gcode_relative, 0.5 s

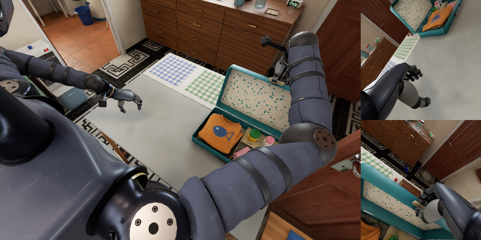R 745 -282 307, -5 0 -100, 100 -3 -5, 12, tips 15 34 123, 21 59 124, 4 63 124, -12 60 122, -28 61 109. L 377 256 113, 0 0 -100, -80 59 0, 62, tips 15 -9 125, 21 -85 125, 4 -86 126, -12 -85 122, -27 -88 109. Base. Camera 87 -258 765, 47 33 -82, 57 -82 -1

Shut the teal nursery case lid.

T1 G91 G1 X-24.9 Y0.3 Z5.1 A0.0 B-4.2 C0.0 S0.0
T1 M100 (thumb) -0.1 2.3 -0.3
T1 M100 (index) 0.1 -1.7 -0.6
T1 M100 (middle) 0.0 -2.1 0.0
T1 M100 (ring) 0.0 -1.4 -0.8
T1 M100 (little) 0.0 -1.9 0.0
T2 G91 G1 X0.0 Y0.0 Z0.0 A0.0 B0.0 C0.0 S61.7
